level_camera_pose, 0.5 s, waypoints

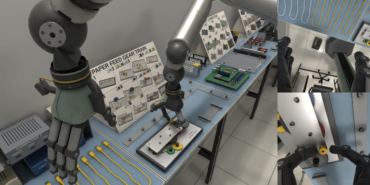R 107 569 631, 0 100 0, -56 0 83, 21, tips 0 -21 129, 23 102 129, 0 18 131, -23 99 132. L -115 306 286, 0 100 0, 49 0 87, 126, tips 0 76 145, 23 -74 147, 0 -74 147, -23 -74 147. Base. Camera 1426, -3 55 84, 100 5 0
R527642408500600500444500583021t500500500i500500500m500500500r500500500 L471576321500600500549500587126t500500500i500500500m500500500r500500500 B500500500

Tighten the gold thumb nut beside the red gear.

R527642408500600501429500571022r500504496 L471577321
